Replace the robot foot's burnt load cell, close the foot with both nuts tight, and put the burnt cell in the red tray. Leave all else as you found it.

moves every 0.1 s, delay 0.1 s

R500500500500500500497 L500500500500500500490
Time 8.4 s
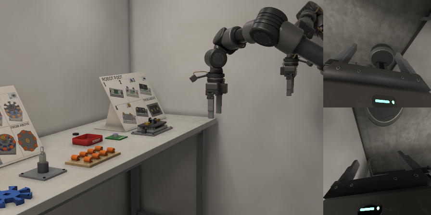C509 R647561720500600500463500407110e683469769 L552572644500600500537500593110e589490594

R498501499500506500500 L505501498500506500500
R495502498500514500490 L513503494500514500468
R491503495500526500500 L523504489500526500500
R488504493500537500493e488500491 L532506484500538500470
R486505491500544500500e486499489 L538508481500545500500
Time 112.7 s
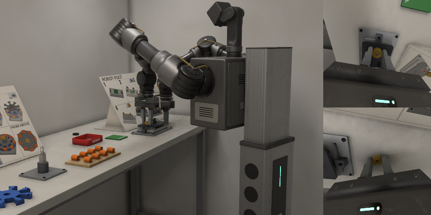C509 R506608789500600500512500599026e562509795 L483598737500600500420500560026e463492690

L500500501500555500500
L501500501500555500500
L501500501500556500500e499501501
L501500501500554500510
L501500501500536500500
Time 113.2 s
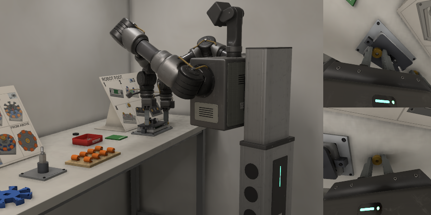C509 R506608789500600500512500599026e562509795 L483598737499600500509500600026e463492690

L501500500500514500500
hold
L499500499500499500500
L499500500500482500500
L500500500500461500500
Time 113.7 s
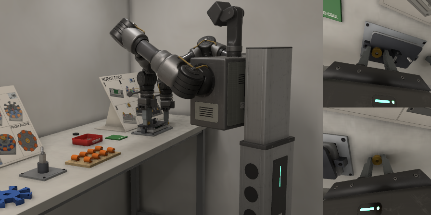C509 R507608789500600500512500599026e562509795 L483598738500600500540500592036e463492690

L501500500500449500500
L500500500500446500500
L500500500500446500500
L500500500500445500500e494507498
L500500500500445500500
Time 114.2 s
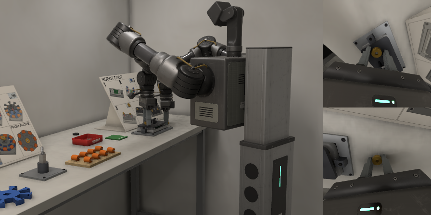C509 R506608789500600500512500599026e562509795 L483598738500600500456500590036e460496690

L501499500501446500500
L500500499501446500500
L500500499500446500500e496507500
L500500500500447500500
L501500500500446500500
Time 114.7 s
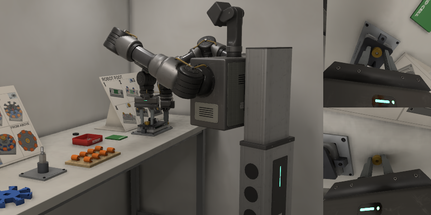C509 R506608789500600500512500599026e562509795 L483598738500600500400500510036e457500689

L501500500500446500500
L500500500500446500500e497506500
L500500500500446500500
L500499500500446500500
L500500500500446500500
